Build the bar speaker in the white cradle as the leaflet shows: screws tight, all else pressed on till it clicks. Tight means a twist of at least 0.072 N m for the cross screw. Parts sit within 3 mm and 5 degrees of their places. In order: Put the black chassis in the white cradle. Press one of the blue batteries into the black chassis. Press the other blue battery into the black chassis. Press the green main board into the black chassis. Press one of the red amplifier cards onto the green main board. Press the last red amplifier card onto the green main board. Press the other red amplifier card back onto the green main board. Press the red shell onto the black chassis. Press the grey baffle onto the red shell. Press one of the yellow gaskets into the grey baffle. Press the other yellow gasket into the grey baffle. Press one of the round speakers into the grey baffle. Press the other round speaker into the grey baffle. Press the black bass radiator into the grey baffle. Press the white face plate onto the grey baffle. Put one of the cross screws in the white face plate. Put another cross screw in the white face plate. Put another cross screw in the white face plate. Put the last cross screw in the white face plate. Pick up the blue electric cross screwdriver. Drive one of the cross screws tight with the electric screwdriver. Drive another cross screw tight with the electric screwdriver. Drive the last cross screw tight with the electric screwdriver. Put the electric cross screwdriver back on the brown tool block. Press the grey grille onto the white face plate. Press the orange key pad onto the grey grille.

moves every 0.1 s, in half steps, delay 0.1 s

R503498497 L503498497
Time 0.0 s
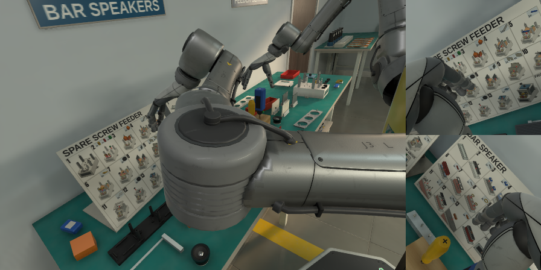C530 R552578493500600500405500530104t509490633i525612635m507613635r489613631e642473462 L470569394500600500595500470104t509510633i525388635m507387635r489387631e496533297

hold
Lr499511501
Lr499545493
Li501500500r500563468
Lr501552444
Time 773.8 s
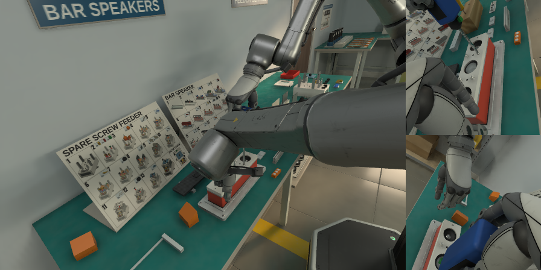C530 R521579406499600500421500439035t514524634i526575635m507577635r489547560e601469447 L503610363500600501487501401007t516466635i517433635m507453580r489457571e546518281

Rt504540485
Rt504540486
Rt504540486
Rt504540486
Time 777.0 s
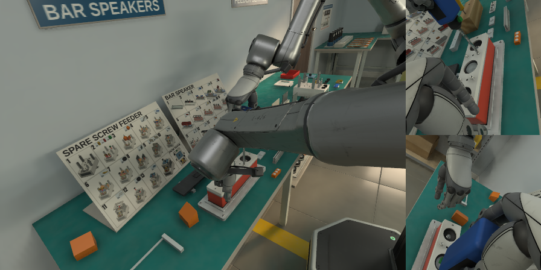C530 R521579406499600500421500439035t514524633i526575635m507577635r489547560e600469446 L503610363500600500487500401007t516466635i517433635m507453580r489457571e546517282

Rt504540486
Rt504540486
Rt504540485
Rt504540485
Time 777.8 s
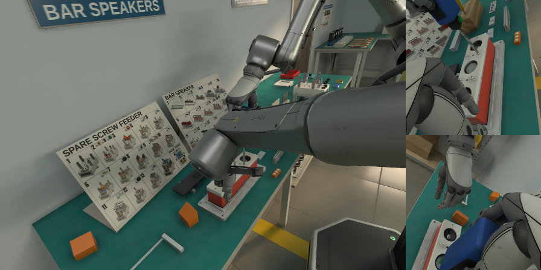C530 R521580406499600500421500439035t514524634i526575635m507577635r489547560e600469445 L503610363500600501487501401007t516466635i517433635m507453580r489457571e546517282

R503532503t504540485
R503534503t504540485e486518482
Rt504540486
Rt504540486
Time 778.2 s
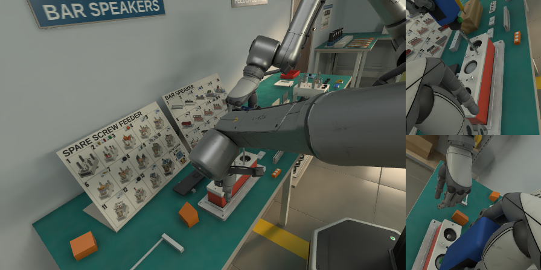C530 R521580406499600500421499439035t514524633i526575635m507576635r489547560e600470445 L503610363500600500487500401007t516466635i517433635m507453580r489457571e546518282

Rt504540486
Rt504540486
Rt504540486
Rt504540486
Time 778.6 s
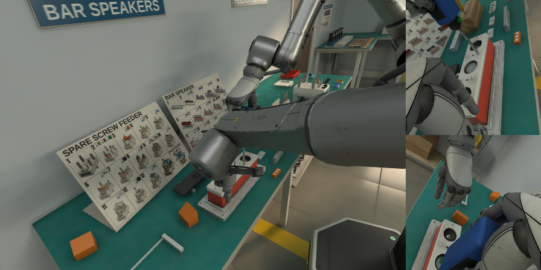C530 R521580406499600500421499439035t514524633i526575635m507576634r489547560e600470445 L503610363500600501487501401007t516466635i517433635m507453580r489457571e546518282

Rt504540486
Rt504540486
Rt504540486
Rt504540486
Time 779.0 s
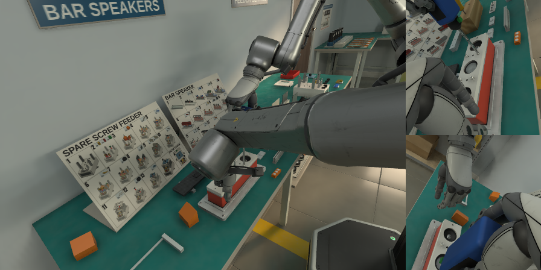C530 R521580406499600500421499439035t514524633i526575635m507576634r489547560e600470445 L503610363500600501487501401007t516466635i517433635m507453580r489457571e546518282

R505524504t504540486
R505510504t504540486
R505498504t504540486
R505486504t504540486
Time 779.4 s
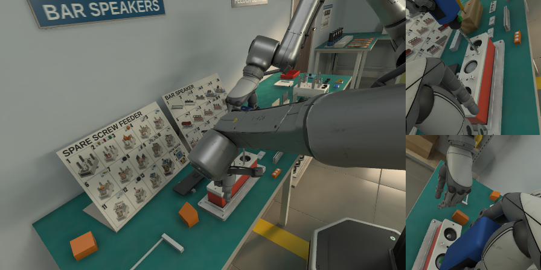C530 R521580406500600501421500439036t514524634i526575635m507577635r489547560e600470447 L502610363500600500487501401007t516466635i517433635m507453580r489457571e546518281

R504480501t504540486
Rt504540485
R507484498t504540485
Rt504540485m499480492
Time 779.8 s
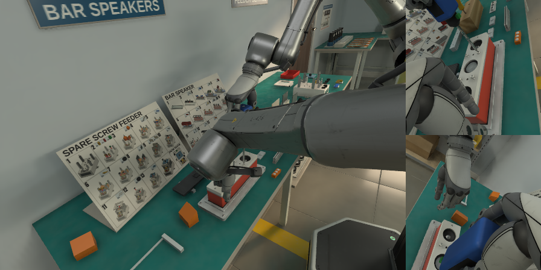C530 R521577406500600500421500439036t514524634i526575635m507577635r489547560e601469449 L503610363500600500487501401007t516466635i517433635m507453580r489457571e547517281

R502498501t504540485
R500498503t504540485
R498490506t504540485
R493486508t504540485
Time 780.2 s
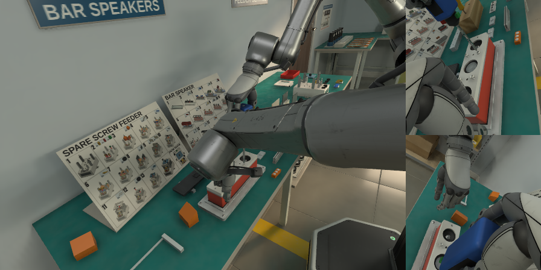C530 R520577407500600501421501439036t514524634i526575635m508577635r489547560e601469451 L502610363500600501487501401007t516466635i517433635m507453580r489457571e547517281

R487490515t504540485
R482496521t504540485
R477498523t504540485
R480500520t505540485
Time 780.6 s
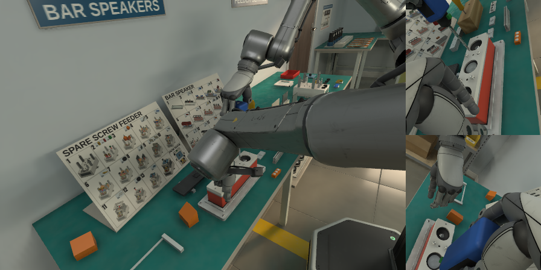C530 R516576411500600501421501439036t514524634i526575635m508577635r489547560e598473460 L503610363500600500487501401007t516466635i517433635m507453580r489457571e547517281

R489504512t505540485
R498506506t505540485
R502502501t505540485
Rt505540485
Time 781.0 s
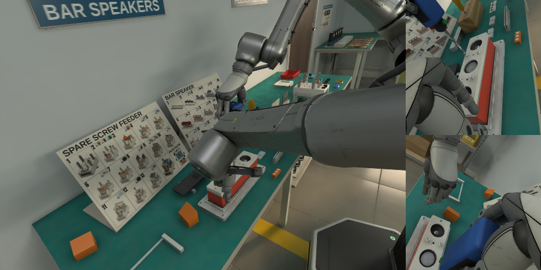C530 R514577412500600500421500439036t514524634i526575635m508577635r489547560e597476463 L503610363500600501487501401007t516466635i517433635m507453580r489457571e547517281

Rt505540485
Rt505540485
Rt505540485
R506500500t505540485
R506502500t505540485
R506502500t505540485
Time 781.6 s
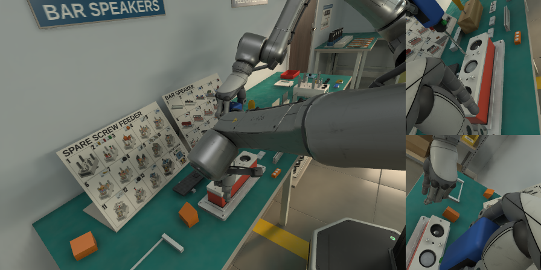C530 R514578412500600500421500439036t514524634i526575635m508577635r489547560e597476463 L503610363500600500487501401007t516466635i517433635m507453580r489457571e547517281

R504502501t505540485
R503502500t505540485m498480492
R503502500t505540485
R506504500t505540485
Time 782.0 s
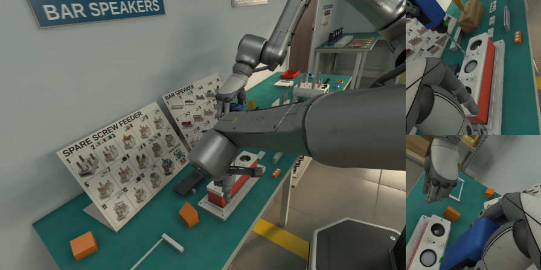C530 R514579412500600500421500439036t514524634i526575635m507577635r489547560e596476462 L503610363500600500487501401007t516466635i517433635m507453580r489457571e547517281

R504506501t505540485
R504508501t505540485
R503510503t505540485
Rt505540485
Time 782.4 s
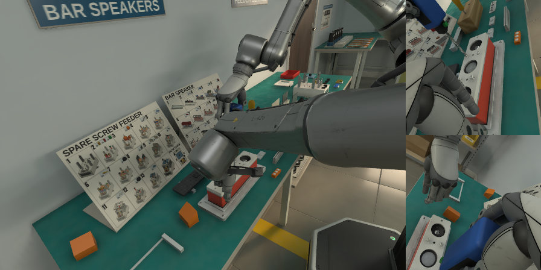C530 R514579412500600500421500439036t514524634i526575635m507577635r489547560e596476461 L503610363500600501487501401007t516466635i517433635m507453580r489457571e547517281

Rt505540485
Rt504540485
R504508501t504540485
Rt504540485
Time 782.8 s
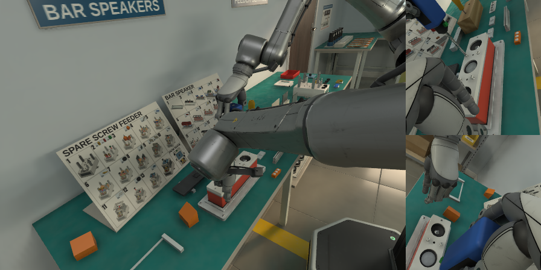C530 R514579412500600500421500439036t514524634i526575635m507577635r489547560e596476462 L503610363500600500487501401007t516466635i517433635m507453580r489457571e547518281

Rt504540485
Rt504540485
Rt504540485
Rt504540485
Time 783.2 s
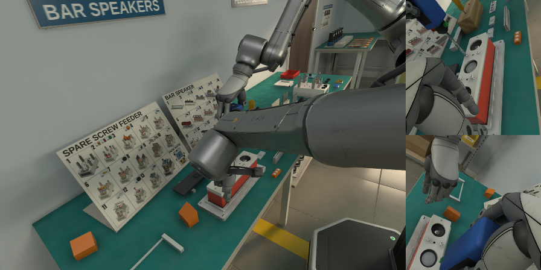C530 R514579412500600500421500439036t514524634i526575635m507577635r489547560e596476461 L503610363500600500487501401007t516466635i517433635m507453580r489457571e547518281

Rt504540485
Rt504540485
Rt504540485
Rt504540485
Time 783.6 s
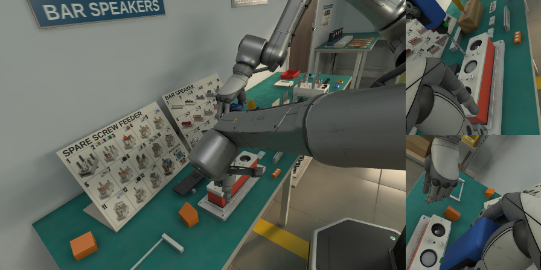C530 R514579412500600500421500439036t514524634i526575635m507577635r489547560e596476461 L503610363500600500487501401007t516466635i517433635m507453580r489457571e547517281

Rt504540485
Rt504540485
Rt504540485
Rt504540485
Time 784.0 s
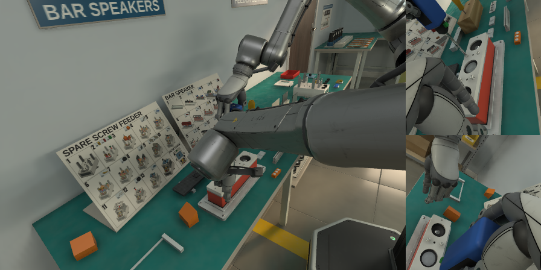C530 R514579412500600500421500439036t514524634i526575635m507577635r489547560e596476461 L503610363500600500487501401007t516466635i517433635m507453580r489457571e547517281

Rt504540485
R504508501t504540485
R504510501t504540485
R503512503t504540485
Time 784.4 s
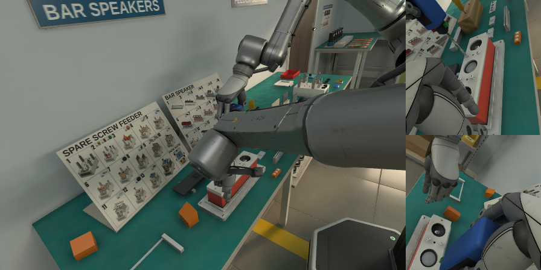C530 R514579412500600500421500439036t514524634i526575635m507577635r489547560e596476461 L503610363500600500487501401007t516466635i517433635m507453580r489457571e547517281

R503514503t504540485
R503516503t504540485
R503518503t504540485
Rt503540485
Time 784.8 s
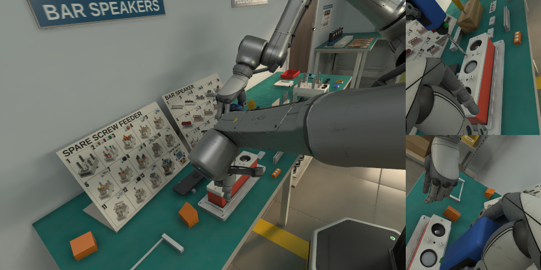C530 R514579412500600500421500439035t514524634i526575635m507577635r489547560e596476461 L503610363500600501487501401007t516466635i517433635m507453580r489457571e547517281

R506520502t504540485m499481493
Rt504540485
Rt504540485
Rt504540485
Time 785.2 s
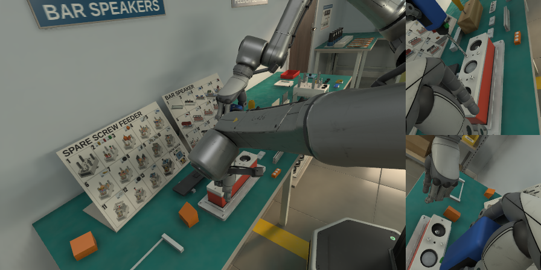C530 R514580412499600500421500439035t514524634i526575635m506577635r489547560e596476460 L503610363500600501487501401007t516466635i517433635m507453580r489457571e547518281

Rt504540485
Rt504540485
R503518503t504540485
Rt504540485
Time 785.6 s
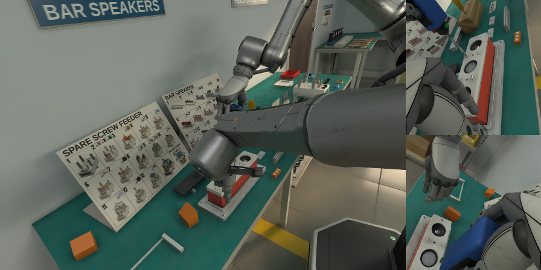C530 R514580412499600500421500439036t514524634i526575635m506577635r489547560e596476460 L503610363500600500487501401007t516466635i517433635m507453580r489457571e547518281

Rt504540485
Rt504540485
Rt504540485
Rt504540485
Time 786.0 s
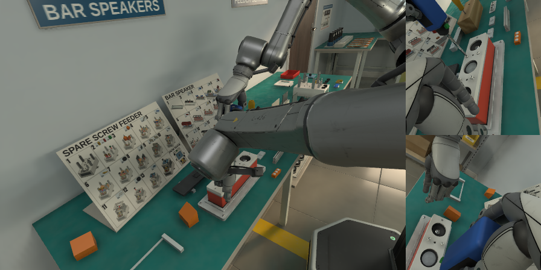C530 R514580412500600500421500439035t514524634i526575635m506577635r489547560e596476460 L503610363500600501487501401007t516466635i517433635m507453580r489457571e547518281

Rt504540485
Rt504540485
Rt504540485
Rt504540485
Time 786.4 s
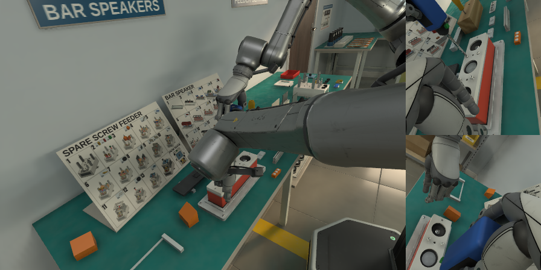C530 R514580412500600500421500439035t514524634i526575635m506577635r489547560e596476460 L503610363500600501487501401007t516466635i517433635m507453580r489457571e547518281

Rt504540485
Rt504540485
Rt504540485
Rt504540485
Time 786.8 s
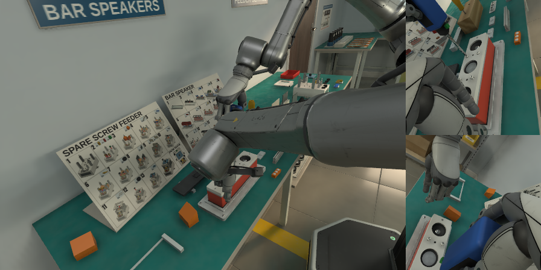C530 R514580412500600500421500439036t514524634i526575635m506577635r489547560e596477460 L503610363500600501487501401007t516466635i517433635m507453580r489457571e547518281

R505506504t504540485
R505494504t504540485
R503486503t504540485e501502511
R504480501t504540485
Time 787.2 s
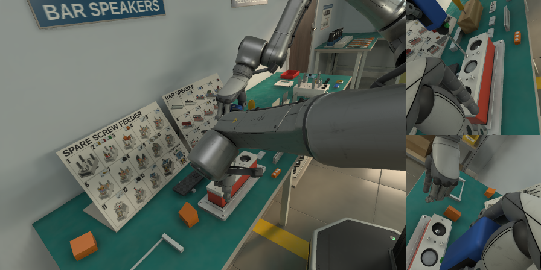C530 R514580412500600500421501439036t514524634i526576635m506577635r489547560e596476462 L502610363500600500487501401007t516466635i517433635m507453580r489457571e547518281

R507480498t504540485
Rt504540485
Rt504540485
Rt504540485
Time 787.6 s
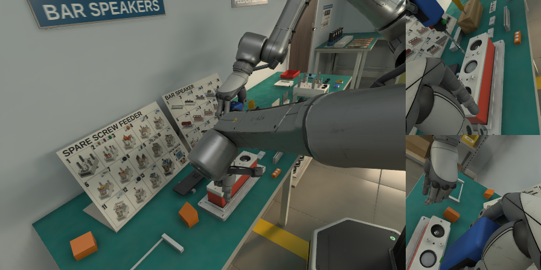C530 R514577412500600500421500439036t514524634i526576635m506577635r489547560e597475462 L503610363500600501487501401007t516466635i517433635m507453580r489457571e547517281

Rt504540485
Rt504540485
R504496498t504540485
R501492493t504540485
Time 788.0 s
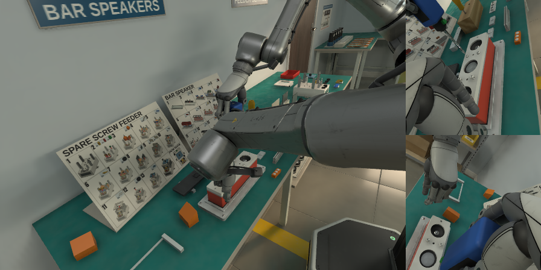C530 R514577412500600500421500439036t514524634i526576635m506577635r489547560e597475462 L503610363500600500487501401007t516466635i517433635m507453580r489457571e547517281

R498490485t504540485
R496492475t504540485
R492494466497500500500t504540485
R490496462t504540485
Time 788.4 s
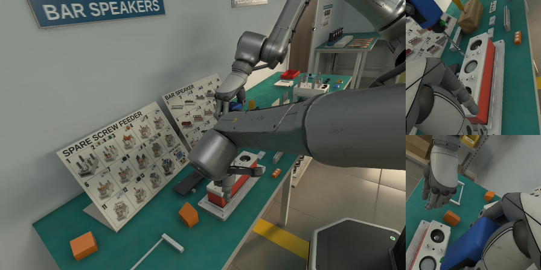C530 R512576407500600500421500439036t514524634i526576635m506577635r489547560e596477460 L503610363500600500487501401007t516466635i517433635m507453580r489457571e547517281

R492498461t504540485
R493498459498500499500t504540485
R492496461t504540485
R492496464t504540485
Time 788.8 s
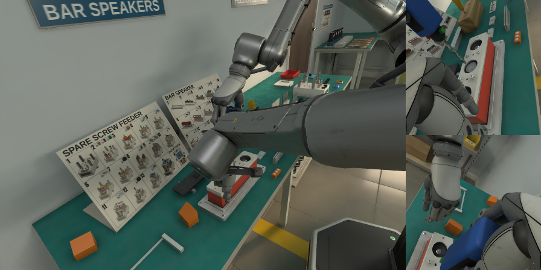C530 R509576397502600499421501439036t514524634i526576635m506577635r489547560e592480456 L503610363500600500487500401007t516466635i517433635m507453580r489457571e547517281

R493496465499500502500t504540485
R497504473t504540485
R499508486t504540485
R502504494t504540485
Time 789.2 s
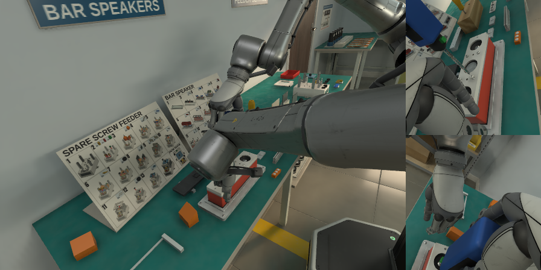C530 R508578392501600499421500439036t514524634i526576635m506577635r489547560e590482452 L503610363500600501487501401007t516466635i517433635m507453580r489457571e547517281

Rt504540485
Rt504540485
Rt504540485
R504498501t504540485m500480493
Rt504540485
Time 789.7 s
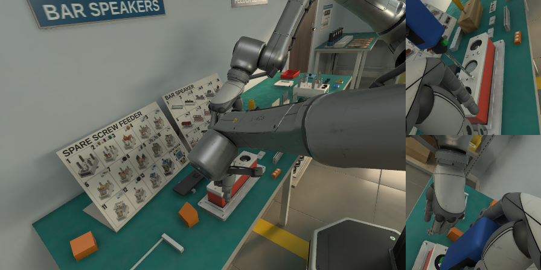C530 R508578392501600499421500439036t514524634i526576635m506577635r489547560e590482451 L503610363500600501487501401007t516466635i517433635m507453580r489457571e547517281

R506498502t504540486
R506498502t504540486
R506500500t504540485
R504500498t505540485
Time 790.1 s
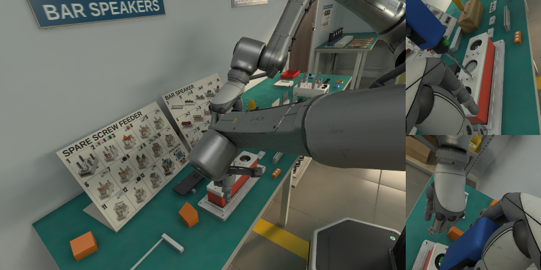C530 R508579392501600499421500439036t514524634i526575635m507577635r489547560e591482451 L503610363500600500487501401007t516466635i517433635m507453580r489457571e547517281

R503502500t505540485
R504502501t505540485
R504504501t505540485
R504506501t505540485
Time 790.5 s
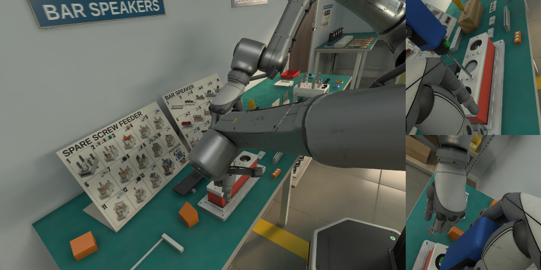C530 R508579392501600498421500439036t514524634i526575635m507577635r489547560e590482450 L503610363500600500487501401007t516466635i517433635m507453580r489457571e547517281

R503508503t505540485
Rt505540485
Rt505540485
Rt505540485
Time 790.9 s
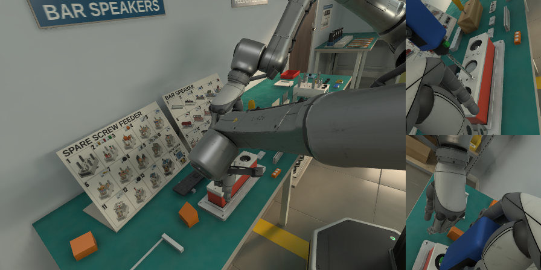C530 R508579392501600498421500439036t514524634i526575635m507577635r489547560e590482451 L503610363500600500487501401007t516466635i517433635m507453580r489457571e547517281

Rt505540485
R504506501t505540485
R504506501498500499500t505540485
Rt505540485m499480492e493508496
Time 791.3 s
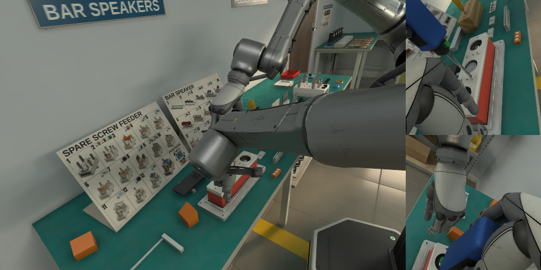C530 R508579392501600498421500439036t514524634i526575635m507577635r489547560e590483451 L503610363500600501487501401007t516466635i517433635m507453580r489457571e547517281

Rt505540485
Rt505540485
Rt505540485
R504506501t505540485
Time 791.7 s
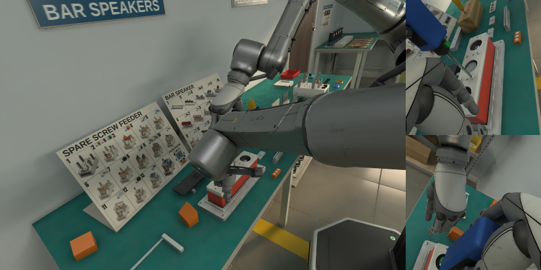C530 R508579392501600498421500439036t514524634i526575635m507577635r489547560e590482450 L503610363500600501487501401007t516466635i517433635m507453580r489457571e547517281

R504510501t505540485
R504512501t505540485
R504514501t505540485
R503518503t505540485
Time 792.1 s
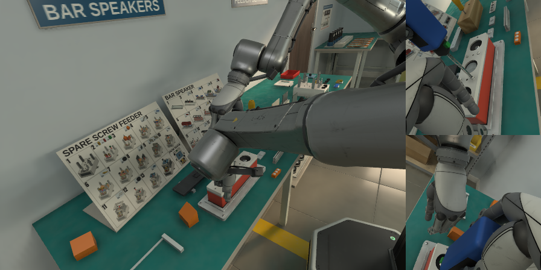C530 R508579392501600498421499439036t514524634i526575635m507577635r489547560e590482450 L503610363500600501487501401007t516466635i517433635m507453580r489457571e547517281

R503520503t506540485
R504520501t506540485
R504520501t504540485m499481493
Rt504540485
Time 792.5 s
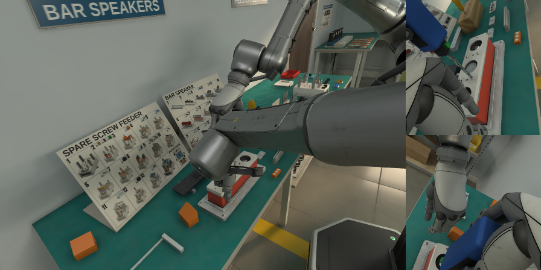C530 R508580392501600498421499439035t514524634i526575635m507577635r489547560e590482449 L503610363500600500487500401007t516466635i517433635m507453580r489457571e546517281

Rt504540485
Rt504540485
Rt504540485
Rt504540485
